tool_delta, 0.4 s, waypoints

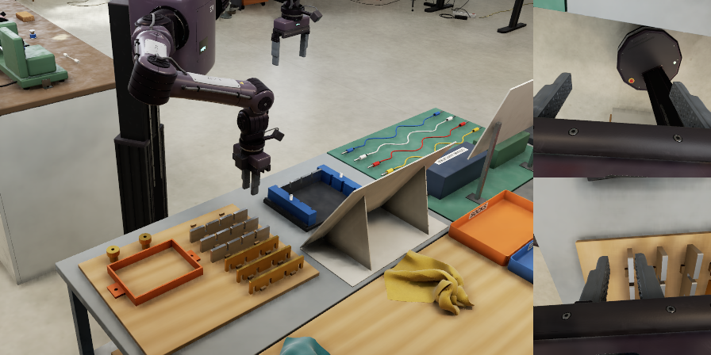R -6 853 1341, 0 100 1, 64 0 -77, 28. L 97 584 1670, 0 100 1, -71 0 -70, 110. Base. Camera 962, 2 52 85, 100 -5 0

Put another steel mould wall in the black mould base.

R398509512500500501500 L500500500 B500500500
